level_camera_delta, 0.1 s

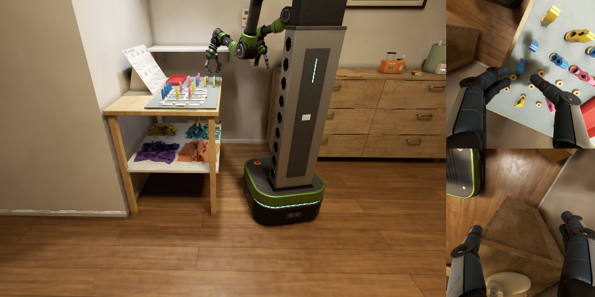R 307 321 1967, 6 100 3, -50 0 86, 126, tips 0 -75 146, 12 74 147, -12 74 147. L -67 327 1759, 10 99 3, -92 11 -37, 32, tips 0 25 145, 12 -24 146, -12 -24 147. Base. Camera 1188, 0 48 88, 100 0 0

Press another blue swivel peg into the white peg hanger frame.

R500500500 L502529504501500500499t500500500i500500500m500500500 B500500500
